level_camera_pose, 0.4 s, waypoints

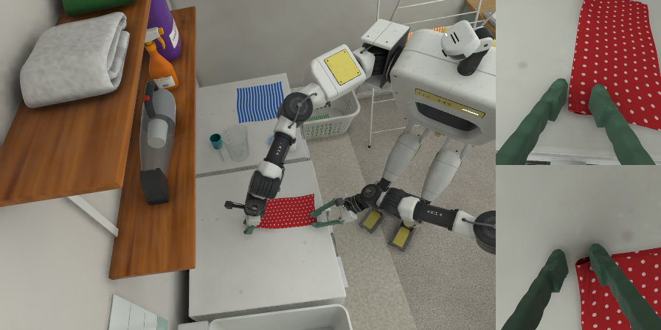R -171 1210 536, -26 96 -1, -5 0 100, 26. L 98 1209 549, -82 57 -3, -4 -1 100, 26. Camera 1238, -12 82 57, 99 14 0
R457802384474596499495500600026 L525802387418557497496499600026

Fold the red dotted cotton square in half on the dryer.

R456795383474596499495500600045 L526795386418557496496500600045
